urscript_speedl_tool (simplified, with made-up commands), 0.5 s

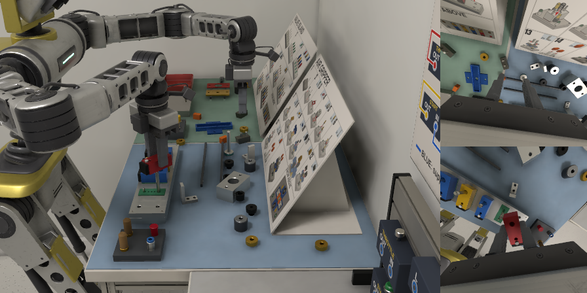R -152 539 992, 0 100 0, 68 0 -73, 27. L 46 549 1298, 0 100 0, -2 0 -100, 39. Base. Camera 676, -1 46 89, 100 3 0

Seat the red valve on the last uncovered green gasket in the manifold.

right: speedl(in_tool([0.005, -0.069, 0.026, 0.01, -0.01, 1.40]), a=5)
right: rq_move(222)
left: speedl(in_tool([0.000, 0.000, 0.000, 0.00, 0.00, 0.00]), a=5)
left: rq_move(164)
set_base([0.000, 0.000, 0.000])
